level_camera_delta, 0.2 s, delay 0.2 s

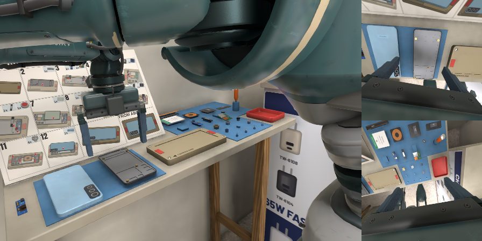R 193 31 766, 0 100 0, 80 0 60, 110. L -155 204 484, 0 100 0, 88 0 47, 110. Base. Camera 271, -2 31 95, 100 6 0

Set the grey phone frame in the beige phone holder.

R500500500 L507502506501483499500
